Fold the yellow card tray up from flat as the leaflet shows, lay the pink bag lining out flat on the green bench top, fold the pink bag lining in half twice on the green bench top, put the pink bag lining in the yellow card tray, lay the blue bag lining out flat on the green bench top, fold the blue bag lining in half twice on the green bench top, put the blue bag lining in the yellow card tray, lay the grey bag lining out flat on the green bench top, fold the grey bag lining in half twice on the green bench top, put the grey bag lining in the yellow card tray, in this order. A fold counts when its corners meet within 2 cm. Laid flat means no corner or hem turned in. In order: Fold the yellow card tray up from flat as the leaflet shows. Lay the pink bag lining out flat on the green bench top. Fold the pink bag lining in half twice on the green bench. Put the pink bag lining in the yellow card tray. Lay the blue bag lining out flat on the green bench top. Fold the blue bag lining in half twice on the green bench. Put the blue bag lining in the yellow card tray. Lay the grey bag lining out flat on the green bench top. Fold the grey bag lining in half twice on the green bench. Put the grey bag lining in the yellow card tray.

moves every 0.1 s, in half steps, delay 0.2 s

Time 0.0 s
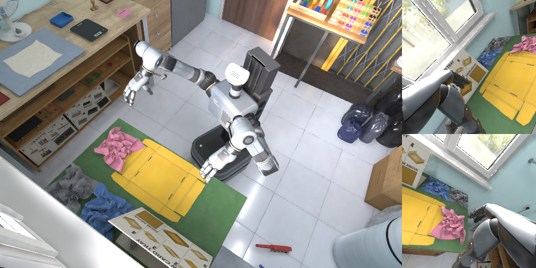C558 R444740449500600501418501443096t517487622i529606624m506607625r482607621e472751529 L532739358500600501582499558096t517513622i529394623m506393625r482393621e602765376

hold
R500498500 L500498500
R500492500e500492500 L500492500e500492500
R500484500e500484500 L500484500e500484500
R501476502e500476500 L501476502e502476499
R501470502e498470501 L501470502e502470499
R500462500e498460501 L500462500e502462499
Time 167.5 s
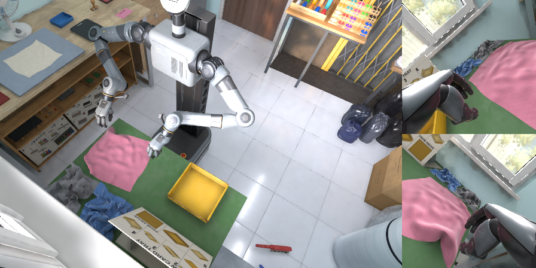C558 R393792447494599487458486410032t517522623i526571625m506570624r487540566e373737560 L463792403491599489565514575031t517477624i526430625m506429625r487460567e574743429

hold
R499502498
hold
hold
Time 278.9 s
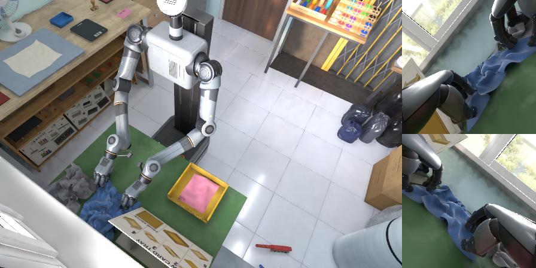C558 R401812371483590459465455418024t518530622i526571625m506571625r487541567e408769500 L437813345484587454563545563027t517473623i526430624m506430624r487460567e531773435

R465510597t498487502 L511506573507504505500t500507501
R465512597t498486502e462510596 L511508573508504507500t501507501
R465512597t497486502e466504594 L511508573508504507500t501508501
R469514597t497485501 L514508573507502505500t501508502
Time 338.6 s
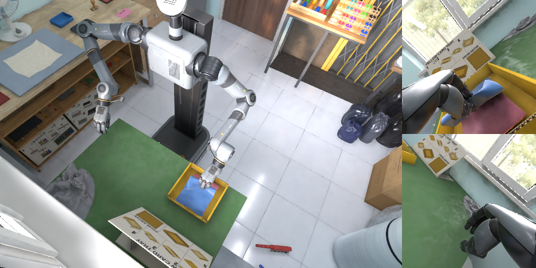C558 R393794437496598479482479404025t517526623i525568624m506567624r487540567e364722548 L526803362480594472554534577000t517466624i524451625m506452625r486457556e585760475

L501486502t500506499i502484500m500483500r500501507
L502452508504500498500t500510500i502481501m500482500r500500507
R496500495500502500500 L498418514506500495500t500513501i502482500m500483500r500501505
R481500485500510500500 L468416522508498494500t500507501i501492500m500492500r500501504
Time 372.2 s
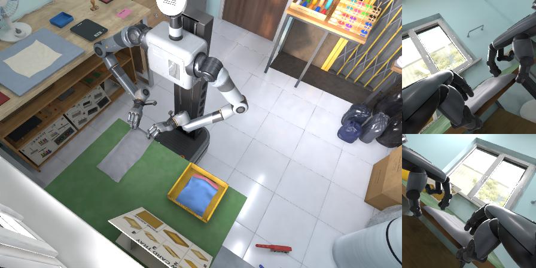C558 R427815457486567427487426434038t517508624i525562625m506562625r487541566e377752552 L451815441439567457555575538043t517497624i525438625m506437624r487460567e576768470

Rt500515500 Lt500487500m500504500
Rt500514500 Lt500486500i500501500
Rt500513500 Lt500485500
Rt500503499i500498499m500498499 Lt500486500
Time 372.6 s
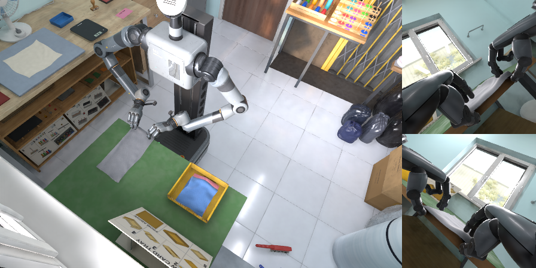C558 R427815457486567427487426434020t517524624i525559625m506560624r487540567e377752552 L451815441439567457555575538026t517483624i525440625m506441625r487460567e576768470

Rt501509497i499493498m500493498r500500498 Lt500492500i500501500
Rt501515495i499488497m500489496r500500497 Lt500494498i499506499m500505499r500500498
Rt501517495i499489497m500490497 Lt500495498i499507499m500506499r500500497
R500500500t501511497i499494498m500495498r500500497 Lt500495498m500506499r500500497
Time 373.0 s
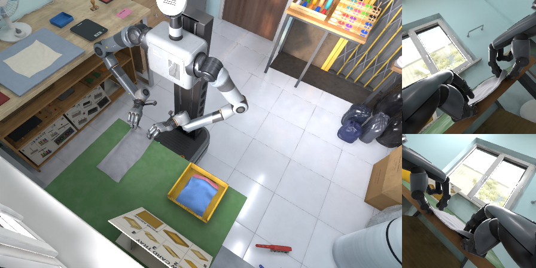C558 R427815457486567427487426434005t518533622i524554623m506554622r487540565e377752552 L451815441439567457555574538013t517471624i524442625m506442624r487460567e576768470

Rt500505499i500497499m500498500r500500497 Li500503499r500500497
Rt500501500i500499500m500500501 Li500502500m500502500
Rr500501498 Lt500496499
Ri500498500 Lm500501500
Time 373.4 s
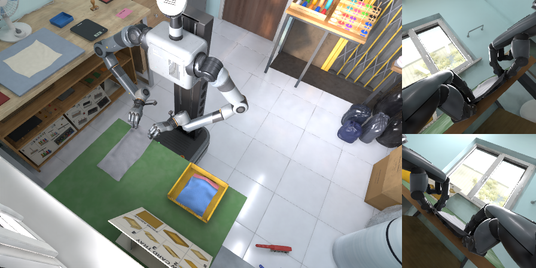C558 R428814457486567427487426434002t517534622i524552623m506552623r487540562e377752552 L451815441439567458555574539005t517469623i524448624m506448623r487460563e576768471

Rm500499500r500501500 Lt500495500i500502500m500501500
Rr500500501 Lm500502500
Ri500498500 Lt500495499
Rt500503500m500499500 Lt500494499i500502500m500503500
Li500503499
Ri500497500m500498500r500500499
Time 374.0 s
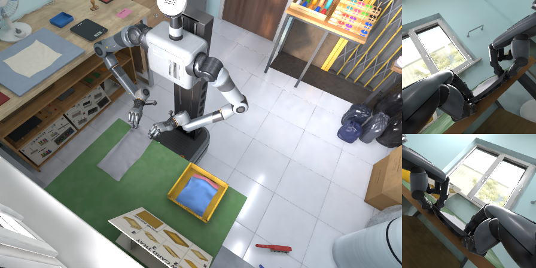C558 R428814457486567427487426434002t517534623i524552624m506551623r487541562e377752552 L451815441439567458555574539002t517468623i524450624m506450624r487460563e576768471

Rt500504499i500496499 Lt500493498i500503499m500502499
Rm500497499
Rt500505499m500497499
R493484490508500498500i500496499 L493484490505500493500e500502527
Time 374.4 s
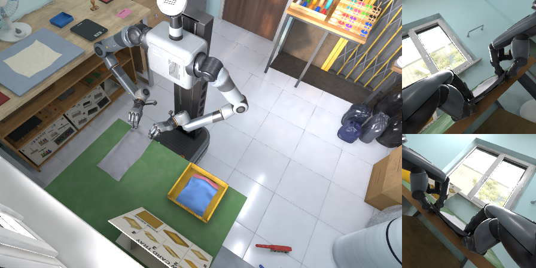C558 R428814457486567427487426434001t517534623i524551625m506551624r487541561e377752552 L451815441439567458555574539001t517468623i524450624m506451623r487460563e576768471

R488460479517500494500r500500501 L486460480513500485500
R482452473518500491500 L482450473515498486500
R481460469515500490500t500509498i500498499m500498500 L480458468515498490500i500501500e467516587
R482472473514500489500t500508498i500496499m500497499 L484470472515500495500t500492498e459518576
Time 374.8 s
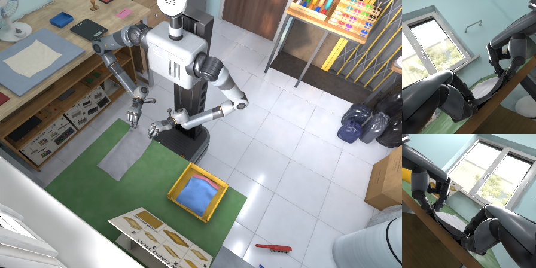C558 R426808454489574434484433428000t517533623i524549624m506549623r487541561e374747553 L449809439445574463560567544000t517468623i524452624m506452623r487460563e575769482

R483472475512500488500t501509498r500500498 L486468471514498497500t500491498i500503499m500502499r500499499e470516530
R481466469514502482500i500495498m500496498r500500497 L482462467520498495500t500490498i500504499m500503499e495514425
R473456458518502478500t501510497 L473458458527498491500t501489497i500505498r500499498e503508350
R468454449522502476500r500501497 L469460450533498486500t501488497i499506498m500504499e487500337
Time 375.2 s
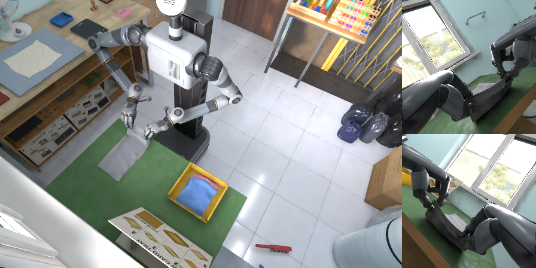C558 R422802449496581442477443421000t517533624i524549625m506549624r487541560e370741552 L445801432447580472561559553000t517467623i524451624m506451623r487459562e570773484

R466454448524502475500t501511497i500494498m500495498 L468460449534498488500t501487496i499507497m500505498r500500498e470496361
R465456450523504473500t501510497m500496498r500501498 L467460451534498488500t501486495i499508497m500506497e459494384
R465460450521506474500t501512497m500495498r500501499 L467460451532494489500t501484495m500507497r500500498e452492401
R463466447521508474500t501515496i499492497m500494497 L467464447533492491500t501483495i499509497
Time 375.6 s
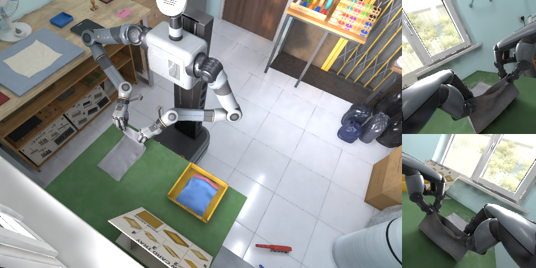C558 R415793438512589456467462414000t517533624i524549625m506549624r487542557e366730548 L439794422455589492565539565000t517467624i524451624m506452624r487459560e565772454

R463474447521510474500t502517495i499492497m500493497 L468474442533490491500t501482494i499510496m500507496r500499499
R463478447521512474500t502520494i499490496m500491496 L466476443531490491500t502480494m500508496r500499499
R463478447521512474500t502522492i499489495m500490495e491454449 L465476446531490491500t502479492i499511495r500499499
R464478449521512474500 L467478445531490491500i499512495m500509495r500499499
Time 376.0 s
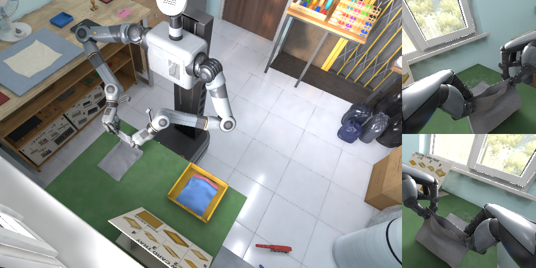C558 R408787427527591469456483412000t517533624i524549624m506548624r486543557e363722540 L432787411461591511562517576000t517467624i524451624m506453624r487458558e553770438

R466478448521510474500 L468478444532490493500t502478492r500500499
R475486463514508484500 L477484462522492496500r500500499
R489492486506504495500 L490492485
Rt502518494i499490496m500492496 Lt502479493i499511495
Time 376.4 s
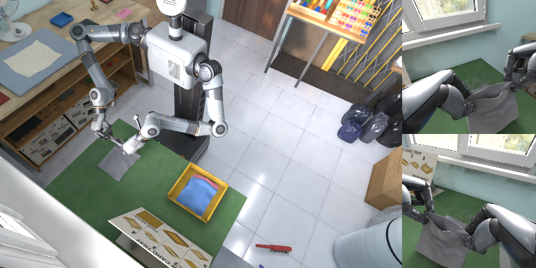C558 R401783417540589479449503414000t516534624i524549624m506548625r486543557e362713530 L425783401465589529558497582000t517466624i524451624m506453624r486457557e541767428

R502498504500500500500t501512497i499493498m500494498r500500499 Lt501485496i499508497m500506497
Rt501511497m500495498 Lt500489497i499506498m500504498
hold
Rm500495497
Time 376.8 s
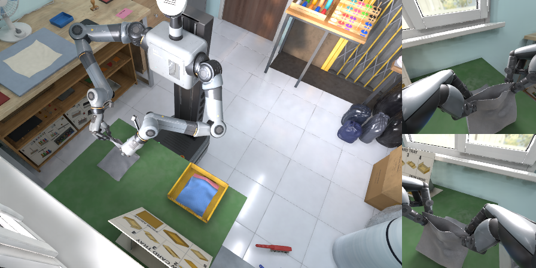C558 R401783417541589480449504414000t516532624i524548624m506548625r486543556e362713529 L425783401464589529557497582000t517467624i524451624m506453625r486457557e541767428

L500500500
L500500500
Rr500500501
L499500498
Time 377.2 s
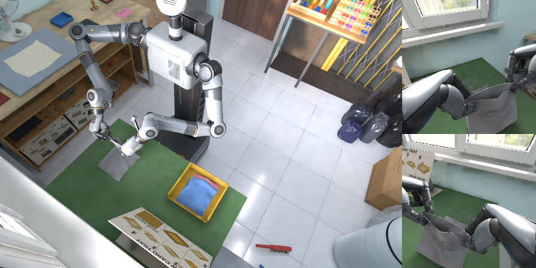C558 R401783417541589480449504414000t516532624i524548624m506548625r486543556e362713529 L425783401465589529557497582000t517467624i524451624m506453625r486457557e541767428

hold
hold
hold
R495526476514500491500 L494526470514500491500
R487554451525500483500 L487552437525500483500
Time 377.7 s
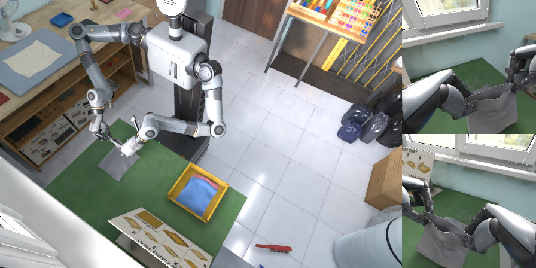C558 R401783417541589480449504414000t516532624i524548624m506548625r486543557e362713529 L425783400465589529557497582000t517467624i524451624m506453625r486457557e541767428

R480570436531500481500t501514496m500494497 L481568420530500479500t501487496
R477574438531500482500t502516495i499493497m500493496 L478572424530500479500t501485496i499508497m500506497
R473574444530500483500t502518495i499492497m500492496 L475574434528500480500t501483495i499509497m500507497
R470574452526500485500t502520494i499491497 L474574446525498483500t501481494i499510496m500508496
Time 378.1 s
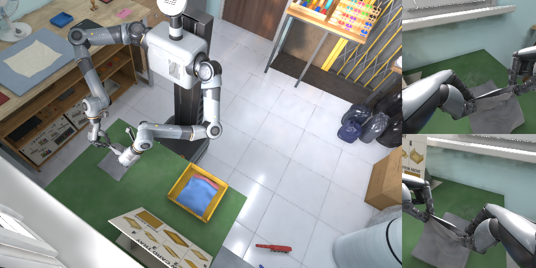C558 R398795407551586495450525417000t516532624i524548624m506548625r486543557e366713510 L422795389476586544556475579000t517467624i524451624m506452625r486457557e529763421

R474562464517502489500t502522493i499491496m500491495e538540437 L478564460514498489500t501480493i499511496m500509495
R480548477t503523492i499489495m500490494e527534460 L483550470506500495500t502478492i499512495m500510494
R488526488e515516480 L493528486i499512495
R496508497501500502500e506504495
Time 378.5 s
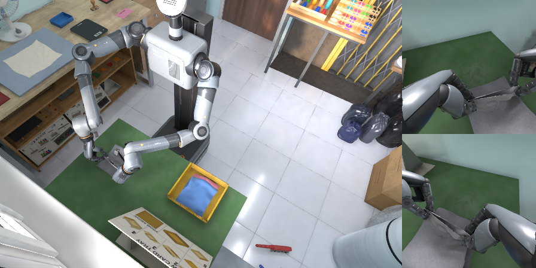C558 R393809398559580509454543422000t516533624i524549624m506548625r486543557e373721495 L418809379485580558552457574000t517466624i524451625m506453625r486457557e514757418

hold
Rt502517495i499491497m500492496 Lt501483495i499509497m500506496
Rt501512497i500494498m500495498r500500499 Lt500488497i499506498m500504498
hold
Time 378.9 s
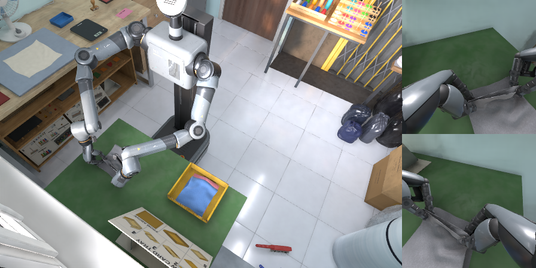C558 R393811397559580509453543423000t516533624i524549624m506548625r486543557e374722494 L417811378485580557552457574000t517466624i524451624m506453625r486457557e513757418

R498500501t501514496m500494497
Rt501513496 Lm500505497
R498498501498500501500t501512496i500495498m500495497r500500501 L502498499498500501500t500489497m500504497
R497496499493500504500t501506498i500502500m500503499r500499504 L499496498493500504500t500495498i500499500m500497499r500501503
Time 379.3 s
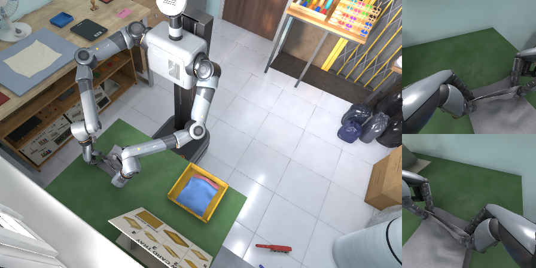C558 R392811397559581509453543423000t516533624i524549624m506548625r486543556e374722494 L417811378485580557552457574000t517466624i524450625m506452625r486457557e513757418

R495492494488500508500t501498499i501513502m500514500r500497507 L496492493488500508500t499503499i501488502m500487500r500503506
R487488482481500511500t500494500i502519502m500519500r500499506 L490488485484500512500t499508499i502484500m500483500r500501507
R483482475478500515500t500492500i502519501m500517500r500498507 L486480480478500515500t499509500i502481500m500483500r500501506
R489468483477500522500t500494500i501513499m500509500r500500505 L489468487470500512500t500506500i501493498m500490500r500500505
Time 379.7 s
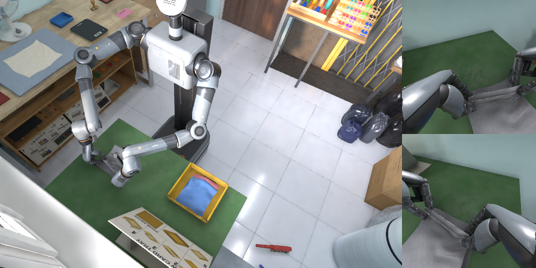C558 R391810396555583504452536420005t517533623i524552625m506555625r487541561e373721496 L416810376481583552554464576004t517466623i524447626m506445625r487459561e516759419

R499456498477498527500i501505498 L498456501467502509500i501494499m500496500
R507452514478494528500 L508452512466502508500i500499500
R506456530480492528500 L519458524467504505500i500498500
R505468556484488528500 L534470542469506500500e563514511
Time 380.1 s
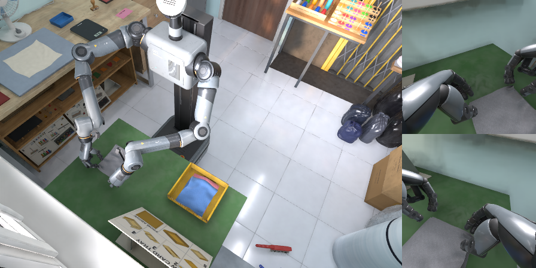C558 R389803393541591491449514415026t517526624i525568625m506568625r487540566e369718502 L415803373474591533557486581024t517474623i525434625m506432625r487460567e523761420

R504480581489484528500 L548480557471508494500
R504486596492480529500e476488587 L557486568471510492500
R503488603493480528500 L564488571473510491500
R504490605495480527500 L564492571473510491500
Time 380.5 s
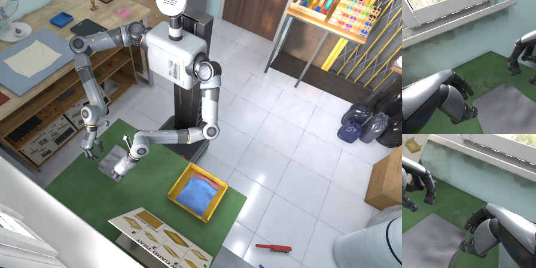C558 R389797406522596484457495410026t517526623i525568625m506568625r487541567e364717519 L423797382476596512560505580025t517474623i525432625m506432625r487460567e537764424

R503492603496480529500 L563494570473510491500
R503490603496478529500 L563492570472510489500
R503492592497480526500 L557492561477508489500
R502496555 L534496537488504495500
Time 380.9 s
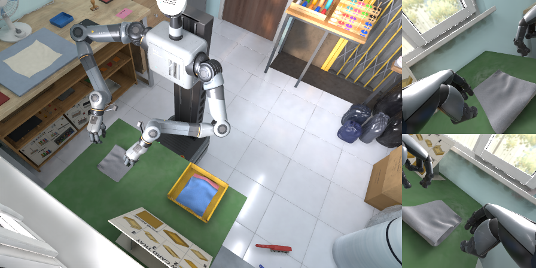C558 R390794428504598481473482405026t517526623i525568625m506568625r487541567e362714539 L436794396482598493567517573025t517474623i525432625m506432625r487460567e552766431

hold
hold
hold
R500500500500500500500 L500500500499500498500
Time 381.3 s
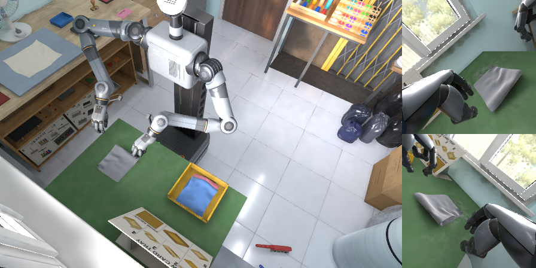C558 R390793437497598480481479404026t517526623i525568625m506568625r487541567e363712545 L443793403485598485569521569025t517474623i525432625m506432625r487460567e556765433

L501500502t500501500i500499500m500499500
L471508496496496502500t500507500i501493500m500494500
L430516485494488505500t500512500i501488500m500488500e429526492
R497502499 L405522479492484506500t500517500i502484500m500484500
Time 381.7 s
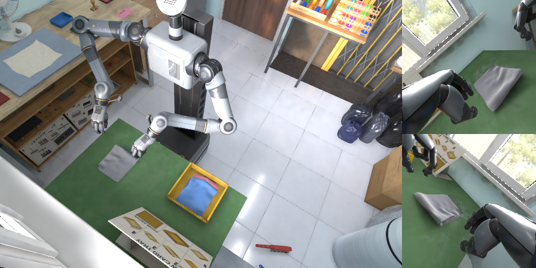C558 R390793437497598480481479404026t517526623i525568625m506568625r487541567e363712545 L442794402485598485569521569026t517474623i525432625m506432625r487460567e554767433

L399522480492482506500t500518500i502483500m500482500
L400522482491482509500t500517500i502484500m500484500
L403522483489482510500
L424530486492486506500
